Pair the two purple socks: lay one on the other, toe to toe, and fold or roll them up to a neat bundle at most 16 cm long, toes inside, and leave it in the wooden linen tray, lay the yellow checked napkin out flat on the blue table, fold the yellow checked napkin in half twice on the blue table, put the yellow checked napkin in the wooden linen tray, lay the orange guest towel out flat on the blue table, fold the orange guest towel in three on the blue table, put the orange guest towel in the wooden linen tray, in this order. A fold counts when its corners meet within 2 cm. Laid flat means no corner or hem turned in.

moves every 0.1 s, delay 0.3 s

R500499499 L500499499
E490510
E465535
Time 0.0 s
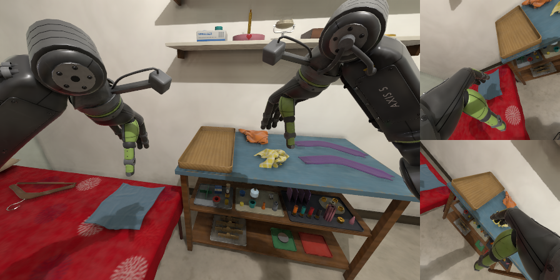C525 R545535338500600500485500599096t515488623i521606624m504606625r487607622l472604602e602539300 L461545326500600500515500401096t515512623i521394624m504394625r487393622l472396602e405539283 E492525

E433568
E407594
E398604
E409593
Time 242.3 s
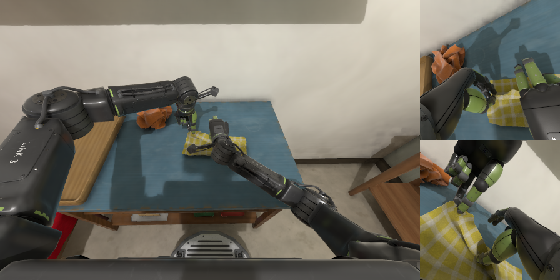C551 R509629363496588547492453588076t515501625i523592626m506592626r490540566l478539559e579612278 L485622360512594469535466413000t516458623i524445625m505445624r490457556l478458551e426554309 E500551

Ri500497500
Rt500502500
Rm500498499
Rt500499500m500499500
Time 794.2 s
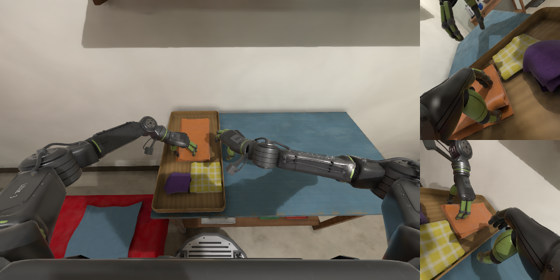C551 R517627341480594528446466577070t515504625i521589626m504589625r488590621l472591609e612581284 L475653351514599501401514497062t515491624i524415625m506415625r490460566l479461559e409583292 E500551

hold
Lt500503500i500498500m500498500
Lt500504500
L501500499500500501500t501506500i500496500m500496500
L502500499t501506500
L503499499t501508499i500496500m500496500
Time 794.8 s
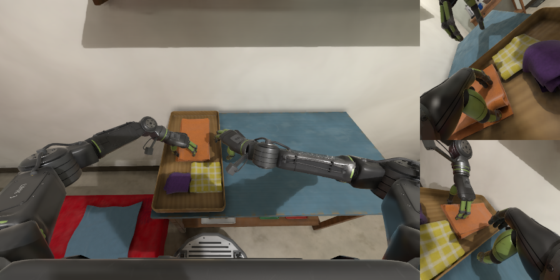C551 R517627341480594528446466577070t515504625i521589626m504589625r488590621l472591609e612581284 L475653351514599501401514497063t515492625i524414625m506414625r490460566l479461559e409583292 E500551

Lt500508499
L502500499500500501500t500509499i500496500m500496500
L503500499t500507499
hold
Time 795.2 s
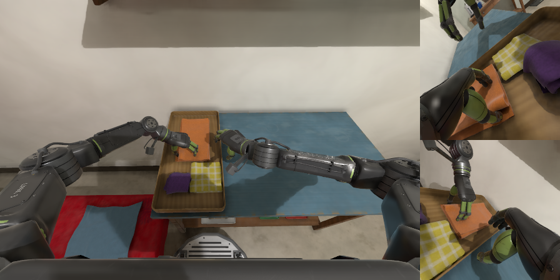C551 R517627341480594528446466577070t515504625i521589626m504589625r488590621l472591609e612581284 L475653351513599501401513497072t515497625i524410625m507410625r490460566l479461559e409583293 E500551

L501499499
Lm500499500
Lt501502500
Lt501501500m500498500
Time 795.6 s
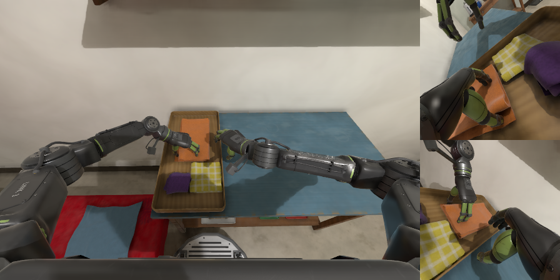C551 R517627341480594528446466577070t515504625i521589626m504589625r488590621l472591609e612581284 L476653351512599501401512497080t515503624i524407625m507408625r490460566l479461559e410582293 E500551

Lt501500500m500499500
L500500499t500499500
L500500499500500502500t500499501
L501501499500500503500t500499501
L501500499500500502500t501499501
L500500499500500501500t501500500i500498500m500498500
L501500499
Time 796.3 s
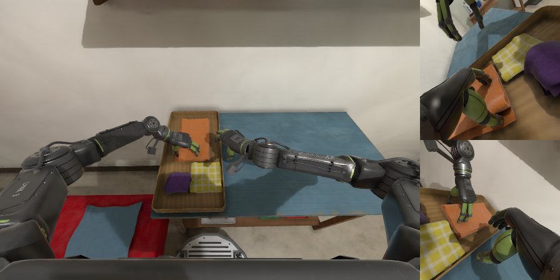C551 R517627341480594528446466577070t515504625i521589626m504589625r488590621l472591609e612581284 L477654351510600501401510497080t515502625i524407625m507406625r490460566l479461559e410582294 E500551

L503500499t500502500i500496500m499496500
L504500499i500496500
Lt500504500i500494500m499495500
L503499499500500501500m500495501
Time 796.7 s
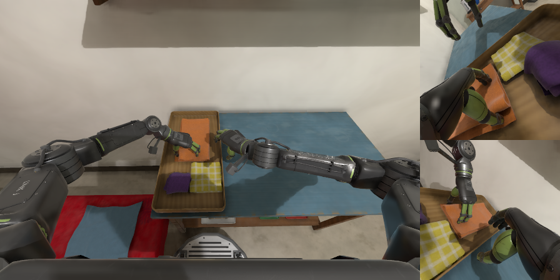C551 R517627341480594528446466577070t515504625i521589626m504589625r488590621l472591609e612581284 L477654351509600501400509497081t515502625i524406625m507405625r490460566l479461559e411582294 E500551

hold
L502500499t500502499m500497500
Lt500497501i500502501m500502500
Lt500489502i500506502m500506500r500500497l500499498
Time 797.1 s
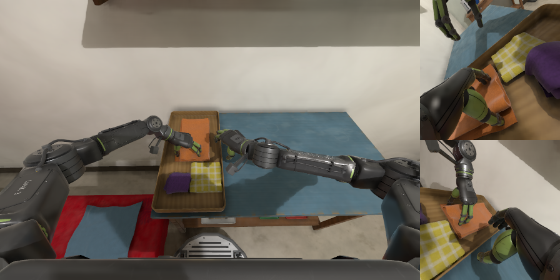C551 R517627341480594528446466577070t515504625i521589626m504589625r488590621l472591609e612581284 L478654351507600501400507497090t515505625i524399625m506401626r490460566l479461559e411581295 E500551

Lt500482503i500509502m500510500l501500497
Lt500481502i500509501m500510500r500500497l501500497
Lt500487500r500500497l501500497
Lt500496499m500502499r500500497
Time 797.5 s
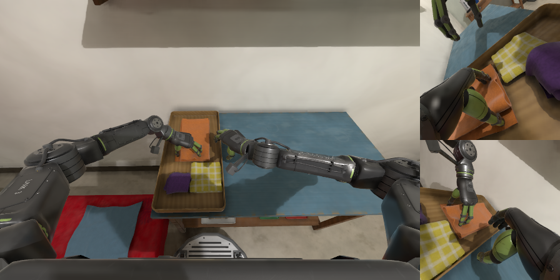C551 R517627341480594528446466577070t515504625i521589626m504589625r488590621l472591609e612581284 L478654351508600501400508497083t515501626i524402627m506403626r490460564l479461558e411581295 E500551

Lt500503499i500500499m500499500r500500497l500500498
Lt500506499r500500497l500500498
Lt500507499l500499498
Lt500506499r499499499l500499499
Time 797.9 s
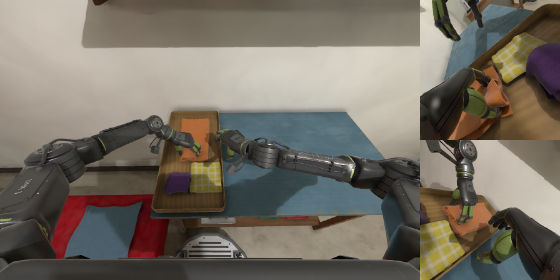C551 R517627341480594528446466577070t515504625i521589626m504589625r488590621l472591609e612581284 L478654351508600501400508497064t515488626i524408627m506410625r491460560l479461555e411582295 E500551

L499497499r499498500l500499500
L500493498t500503500r500499502l500500502
L500490498t500503500r500500503l500500503e498492502
L500488499i500500499
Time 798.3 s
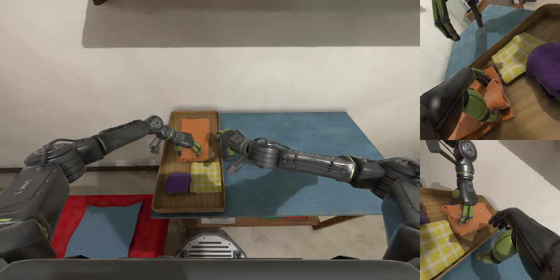C551 R517627341480594528446466577070t515504625i521589626m504589625r488590621l472591609e612581284 L478653351508600501400508497071t515495625i524407626m506410626r490459559l479460553e411581295 E500551

L500486500t501506499i500496499m500494499r500500502l500501502
L500488499t501505499i500496499m500495499r500500502l500500502
L496487498500496497500m500496500r500500502l500500502
L491486496501490494500t500498500i500502500m500502500r500501504l500501503
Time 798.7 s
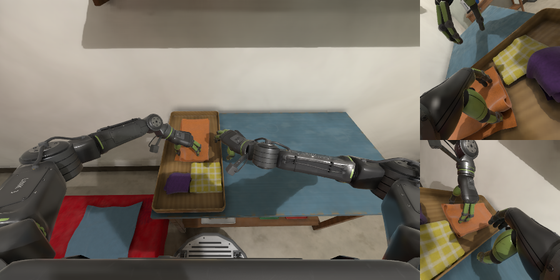C551 R517628341480594528446466577070t515504625i521589626m504589625r488590621l472591609e612581284 L478650351508600501400508497076t515498625i524407625m506408626r490459562l479460556e409579295 E500551

L483486494502487493500t500496501i500504501r500501503
L477486492502487493500t500498500i500504500
L472487491502487493500t500498500i500502500
L470487490502487492500t500492500i500504500m500504500r500499498l501499498
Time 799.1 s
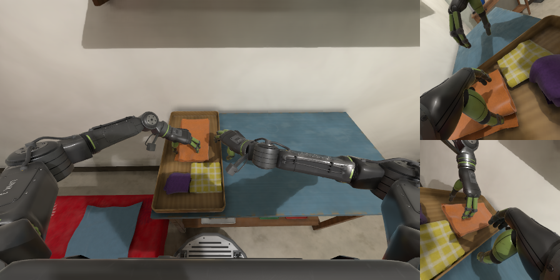C551 R517628341480594528446466577070t515504625i521589626m504589625r488590621l472591609e612581284 L474644350514599504402514485078t515500625i524407625m506406625r490460566l478461559e401577290 E500551

L470488489502488492500t500497499i500504500m500505500r500499500l501500500e472493470
L471489490502488493500t500497499i500505500m500505500r500500501
L475490491502487493500t500497500i500505500m500505500l500500501
L480492492501487493500t500496500i500502500m500502500
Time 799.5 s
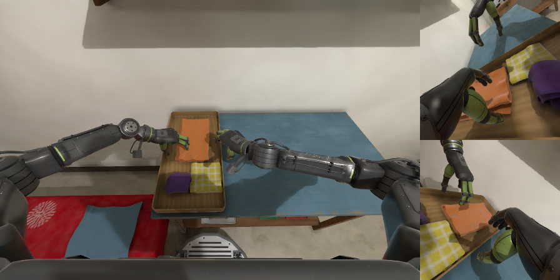C551 R517628341480594528446466577070t515504625i521589626m504589625r488590621l472591609e612581284 L464639347523597509408524469070t515495625i524410625m506409625r490460565l479461558e389575277 E500551

L488495495501492495500t500489500i500504500m500505500r500500498l500499499
Lt500498500i500501500m500501500r500500499l500500501
Lt500501500m501501500
Li500499500r500500501l500500501
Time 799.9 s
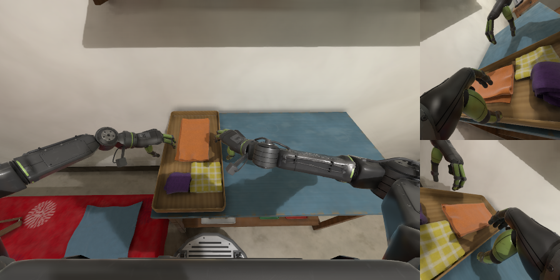C551 R517627341480594528446466577070t515504625i521589626m504589625r488590621l472591609e613581284 L454635344530594517418534454061t515491624i523415625m506414625r490460566l479461559e382573266 E500551

hold
hold
L501499498
L502498498
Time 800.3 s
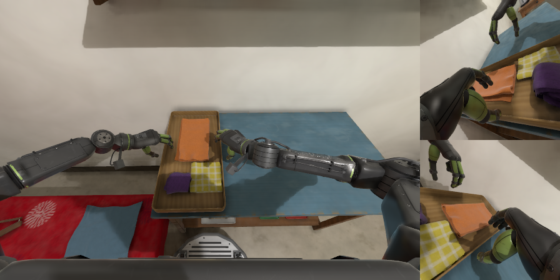C551 R517627341480594528446466577070t515504625i521589626m504589625r488590621l472591609e612581284 L454635344531594517419535453059t515490624i523416625m507416625r490460566l479461560e382573266 E500551

hold
hold
hold
R496503502499492498500t500499500i500502500m500501500r499501500l500502499
R491506505498485496500t500498500i500503500m500503500r499502500l500503499
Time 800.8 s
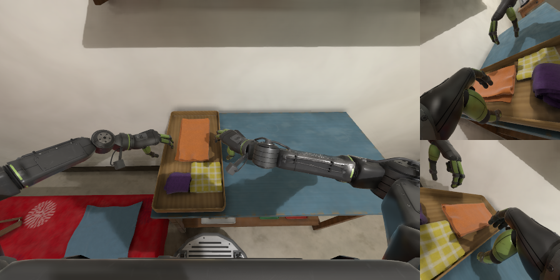C551 R517627341480594528446466577070t515504625i521589626m504589625r488590621l472591609e612581284 L454635343531594517419535453059t515490624i523416625m507416625r490460566l479461560e382573266 E500551

R486507509497483495500r500502500
R483508509497482496500t500497500i500502500m500503500r500503500l500504499
R481508510498482496500r500502500e478471529
R481509510498483496500t500497500i500502500m500502500r500502500l500502499
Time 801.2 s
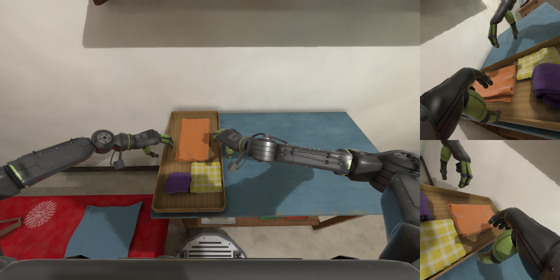C551 R513630343481596522432471568074t515503625i521592626m504592626r487592621l472593608e610576290 L454635343530594517419535453059t515490624i523416625m507416625r490460566l479461560e382573266 E500551

R481509510497484496500
R481510508497484496500t500498500i500503500m500503500r500502500l500504499
R482509507498487497500m500502500r500502500
R489507508499491498500e431442523 L500499499
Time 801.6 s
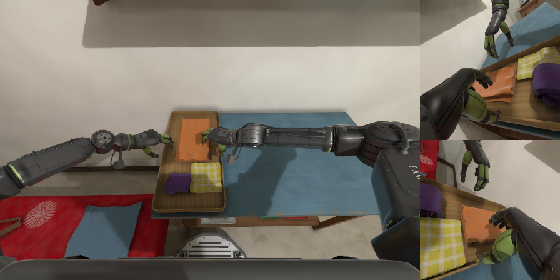C551 R504636347482598512414479546079t514499625i521594626m504594626r487594621l473593608e598562303 L454635343530594517419535454059t515490624i523416625m507416625r490460566l479461560e382573266 E500551

R495503509500493498500e444461512
R496502506499492498500t501498500i500501500m500501500r500502500e467487505
R494508503498489497500e476506504
R490510505498486496500t500498500i500502500m500503500r500502500l500501500e473513504
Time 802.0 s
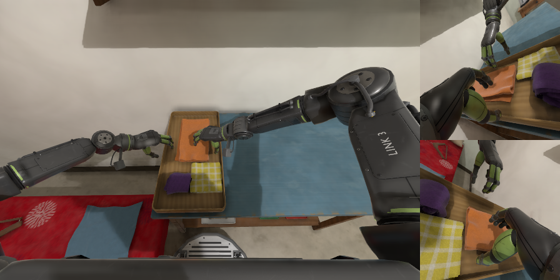C551 R499638351484598509407482532082t514498625i521596626m504596626r487596622l473597606e574540312 L454635343531594517419535453059t515490624i523416625m507416625r490460566l479461560e382572266 E500551

R490513505497484495500m500502500e471518503
R492512503497483495500t500499500r500501500l500502499
R496510501498487496500
R499510499499494498500e494517500 Le502501501
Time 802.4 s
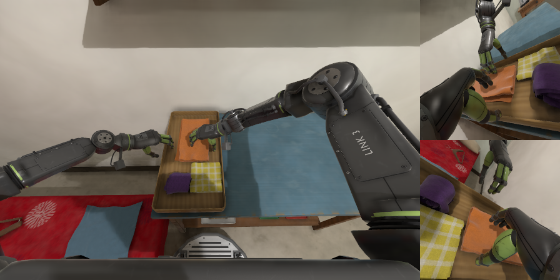C551 R495642354489599502401489512087t515496625i521598626m504598626r487598622l472598606e562544313 L454634343531594517419535454059t515490624i523416625m507416625r490460566l479461560e382572266 E500551

R502511499500499499500
R503511499
R502511498l499502499e501514499
R501509499
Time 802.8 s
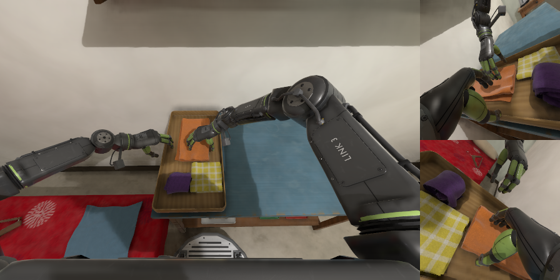C551 R494647354492600500400492503088t515495625i521598626m504598626r487599622l473597606e558551313 L454635343531594517419535454059t515490624i523416625m507416625r490460566l479461560e382573266 E500551

R501507500
R500507498500500499500e500511499
R501503499
hold
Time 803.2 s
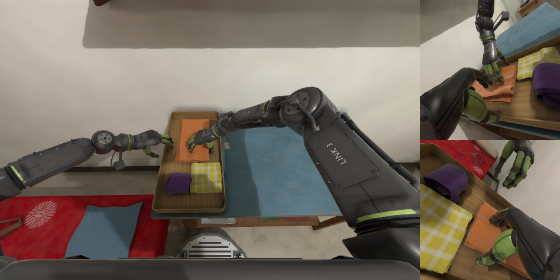C551 R495653354493600500400493503088t515495625i521598626m504598626r487599622l473597606e558556313 L454636343531594517419535454059t515490624i523416625m507416625r490460566l479461560e382573266 E500551

hold
hold
Rm500499500r500499500l500501500
R502499499t500502500r500495500l500498501
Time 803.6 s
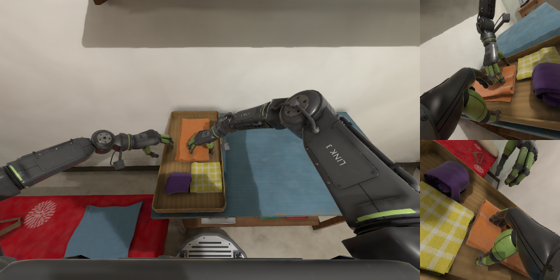C551 R495653354493600500400493504088t515495625i521598626m504598625r487598622l472597606e559557313 L454635343531594517419535454059t515490624i523416625m507416625r490460566l479461560e382573266 E500551

Rt500508501i500497501m500498500
R503499499t500502500i501500500m500499500
R503499499500500501500t500507501i500496500m500497500e506505499
R504499499t500500499i500498499m500496500
R504500498t500501499i500497499m500495500r500498500l500499501
R503498499t500500499i500497500m500495500e503504499
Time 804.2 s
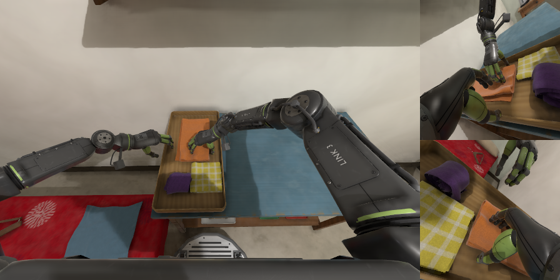C551 R496653354493600500400493503080t515501625i521596626m504597625r487594622l473595607e561557313 L454635343531594517419535454059t515490624i523416625m507416625r490460566l479461560e382573266 E500551

R503499499t500502500m500498500r500496500l500497501
Rt500510501i500494501m500497500r500495500l500496501
Rt500503500i500499500m500499500
Rt500507500i500497500m500498500l500498501
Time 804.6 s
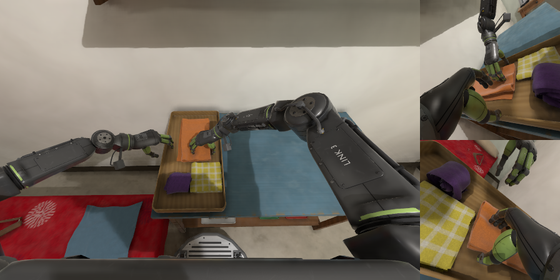C551 R496654354493600500400493503076t515502624i521593626m504592625r487592622l473593608e563560313 L454635343531594517419535454059t515490624i523416625m507416625r490460566l479461560e382573266 E500551

Rt500495499i500501499m500499500r500504500l500502500
hold
Rl500503499
hold
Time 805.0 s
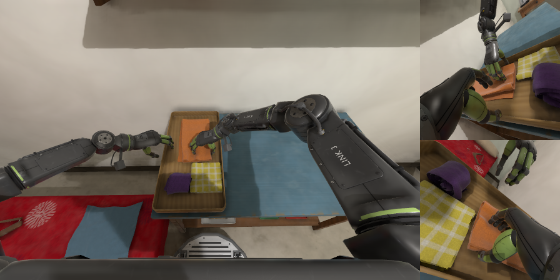C551 R496654354493600500400493503068t515508625i521591626m504591625r487588622l472590609e563560313 L454636343531594517419535454059t515490624i523416625m507416625r490460566l479461560e382573266 E500551

hold
L503500502499492501500t500503500i500498500m500498500
L505501505498485502500t500505500i500495500m500496500
L505500506498486501500
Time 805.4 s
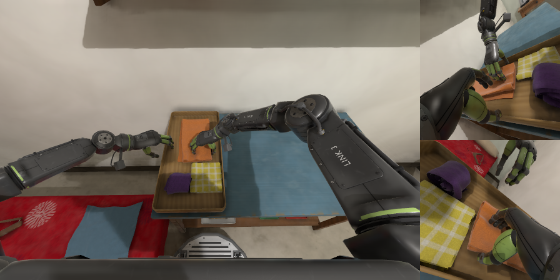C551 R497654354493600500400493503074t515503624i521592625m504592625r487592622l472593608e563560313 L454636343531594517419535454059t515490624i523416625m507416625r490460566l479461560e382573266 E500551

L504500504499491500500
L504500503499493501500e502486512
L503500503499493501500
L503499503499493501500
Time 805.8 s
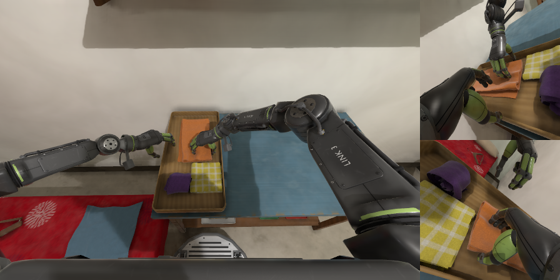C551 R496654354493600500400493503074t515503624i521592625m504592625r487592622l472593608e563560313 L455637346526595520428533439068t515495624i524411625m507412625r490460566l479461560e382569269 E500551

L505500502499493500500t500503500i500498500m500497500
L506500505498490500500
L505502508498487501500t500501500i500499500m500499500
L506502512498485502500t500503500i500497500m499497500
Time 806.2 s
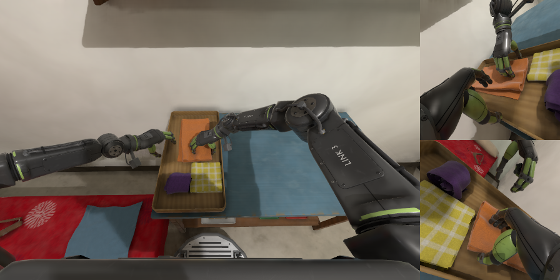C551 R496653354493600500400493503074t515503624i521592625m504591625r487592622l472593608e563559313 L457637348523595521436531430071t515496624i524410625m507410625r490460566l479461560e383566272 E500551

L508502514498483502500t500501500i500499500m499499500
L509503515498481502500t500505500i500495500m500495500
L508504514498481501500t500501500i500499500m500499500
L508504513498481501500t500505500i500495500m500495500e519521511
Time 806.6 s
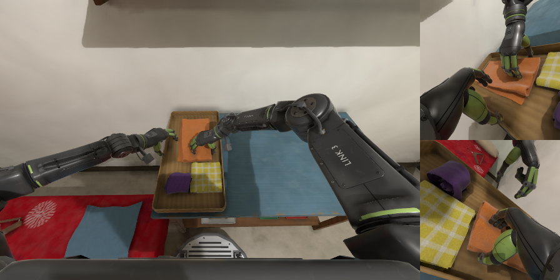C551 R497653354493600500400493504074t515503624i521592625m504591625r487592622l472593608e563559313 L459638353516596521453526416076t515499624i524408625m506408625r490460566l479461560e387578270 E500551

L508504512498481502500t500501500i500499500m500499500
Rm501499500 L509504511498481502500t500505500i500495500m500494500
L508505509497482502500t500502500i500498500m500499500
L507505507497482502500t500505500i500495500m500494500
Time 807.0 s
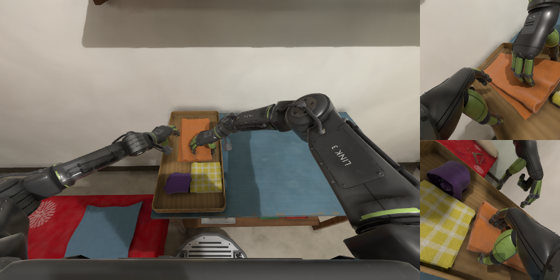C551 R496653354493600500400493503074t515503624i521592625m504591625r487592622l472593608e563559313 L462640359508597521479522405084t515503624i524404625m506404625r490460566l479461560e394588274 E500551

L507505505497482502500
Rm500499500 L506506502498486502500t500503500
L505507501
Rm499499500 L504509500501499501500
